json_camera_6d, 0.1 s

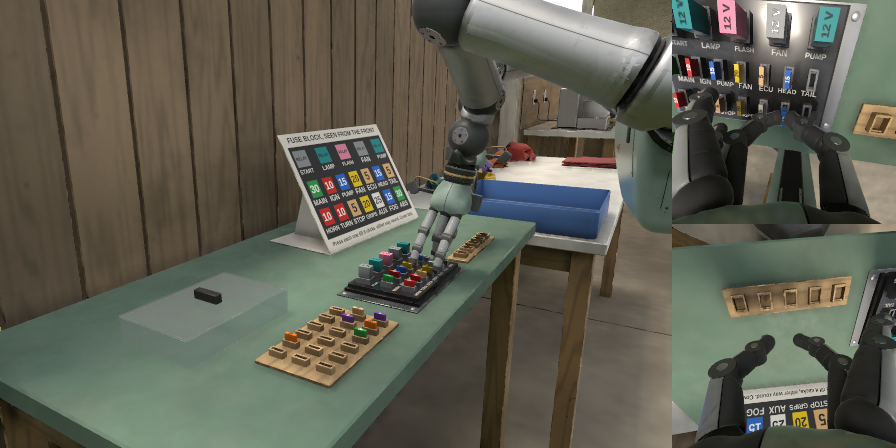R 308 -48 1221, -5 99 16, -52 11 -85, 20, tips 0 -20 145, 23 96 135, 0 18 146, -23 103 129. L 208 58 1026, -19 95 23, 50 -11 86, 0, tips 0 8 144, 23 -79 145, 0 -8 145, -23 -77 145. Base. Camera 373, -1 -97 -26
{"right": {"position": [0.308, -0.048, 1.221], "rotation": [0.850, 0.128, -0.510, -0.523, 0.105, -0.846], "gripper": 0.020, "thumb": [0.000, -0.020, 0.145], "index": [0.023, 0.096, 0.135], "middle": [0.000, 0.018, 0.146], "ring": [-0.023, 0.103, 0.129]}, "left": {"position": [0.208, 0.058, 1.026], "rotation": [-0.844, -0.278, 0.458, 0.502, -0.111, 0.858], "gripper": 0.000, "thumb": [0.000, 0.008, 0.144], "index": [0.023, -0.079, 0.145], "middle": [0.000, -0.008, 0.145], "ring": [-0.023, -0.077, 0.145]}, "base": [0.000, 0.000, 0.000]}

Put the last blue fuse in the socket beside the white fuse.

{"right": {"position": [0.308, -0.048, 1.221], "rotation": [0.850, 0.128, -0.510, -0.523, 0.106, -0.845], "gripper": 0.020, "thumb": [0.000, -0.019, 0.144], "index": [0.023, 0.100, 0.132], "middle": [0.000, 0.018, 0.146], "ring": [-0.023, 0.103, 0.129]}, "left": {"position": [0.208, 0.061, 1.027], "rotation": [-0.844, -0.277, 0.459, 0.503, -0.111, 0.857], "gripper": 0.000, "thumb": [0.000, -0.012, 0.132], "index": [0.023, -0.079, 0.145], "middle": [0.000, 0.024, 0.125], "ring": [-0.023, -0.078, 0.145]}, "base": [0.000, 0.000, 0.000]}
